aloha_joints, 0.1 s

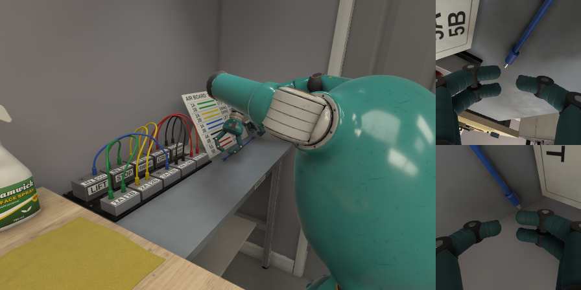R joints 109 39 -102 59 -102 78 -134, 681 -238 889, 27 -44 -86, 96 9 25, 16, tips 0 -17 130, 12 16 130, -12 16 131. L joints 114 24 -101 63 -75 100 -68, 509 88 889, -21 46 -87, -62 -74 -24, 16, tips 0 17 130, 12 -16 131, -12 -16 131. Torso joints 442. Base. Camera -286 654 1262, 79 -52 -33, -54 -84 3
[1.992, 0.425, -1.757, 1.102, -1.302, 1.748, -1.189, 0.13, 0.000, 0.017, 0.130, 0.012, -0.016, 0.131, -0.012, -0.016, 0.131, 1.908, 0.677, -1.773, 1.037, -1.773, 1.359, -2.338, 0.13, 0.000, -0.017, 0.130, 0.012, 0.016, 0.130, -0.012, 0.016, 0.131, 0.442, 0.000, 0.000, 0.000]

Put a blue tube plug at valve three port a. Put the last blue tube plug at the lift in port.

[1.986, 0.422, -1.759, 1.096, -1.305, 1.743, -1.192, 0.13, 0.000, 0.017, 0.130, 0.012, -0.016, 0.131, -0.012, -0.016, 0.131, 1.903, 0.670, -1.774, 1.025, -1.775, 1.350, -2.348, 0.13, 0.000, -0.017, 0.130, 0.012, 0.016, 0.130, -0.012, 0.016, 0.131, 0.442, 0.000, 0.000, 0.000]
